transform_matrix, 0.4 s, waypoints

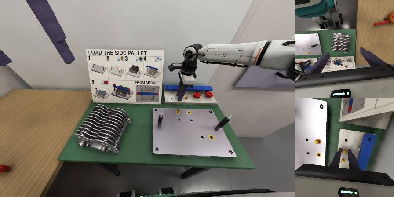R 561 -227 39, 0 0 -100, 99 -11 0, 26. L 379 224 369, 0 0 -100, 0 100 0, 128. Base. Head -4 46. Camera 150 -6 460, 70 -5 -72, -7 -100 0
right matrix: 0.108 0.994 -0.004 0.561 0.994 -0.108 -0.002 -0.227 -0.003 -0.004 -1.000 0.039; gripper: 0.026
left matrix: -1.000 -0.002 0.001 0.379 -0.002 1.000 -0.002 0.224 -0.001 -0.002 -1.000 0.369; gripper: 0.128
base: 0.000 0.000 0.000
head: -0.071 0.800

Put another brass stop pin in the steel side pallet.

right matrix: 0.108 0.994 -0.003 0.561 0.994 -0.108 -0.002 -0.228 -0.003 -0.003 -1.000 0.047; gripper: 0.000
left matrix: -1.000 -0.002 0.000 0.380 -0.002 1.000 -0.001 0.224 0.000 -0.001 -1.000 0.368
